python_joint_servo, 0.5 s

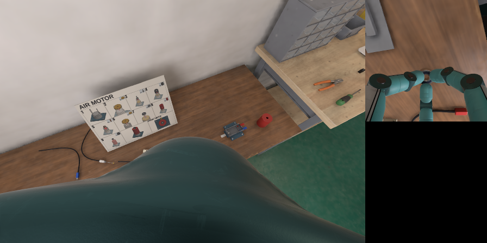R joints -61 -30 125 -40 -90 -98, 203 79 44, 0 0 -100, -92 39 0, 11, tips 0 -12 150, 13 8 150, -13 7 150. Torso joints 725. Base. Camera 91 9 839, 44 6 -90, 14 -99 0
arm.servo_j([-1.070, -0.528, 2.185, -0.691, -1.574, -1.705])
arm.gripper.move(0.011)
arm.move_thumb(0.000, -0.012, 0.150)
arm.move_index(0.013, 0.008, 0.150)
arm.move_middle(-0.013, 0.007, 0.150)
torso.move(0.725)
base.move(0.000, 0.000, 0.000)

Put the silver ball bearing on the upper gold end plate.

arm.servo_j([-1.312, -0.452, 2.323, -0.706, -1.740, -1.837])
arm.gripper.move(0.000)
arm.move_thumb(0.000, -0.005, 0.146)
arm.move_index(0.001, 0.001, 0.143)
arm.move_middle(-0.001, 0.000, 0.143)
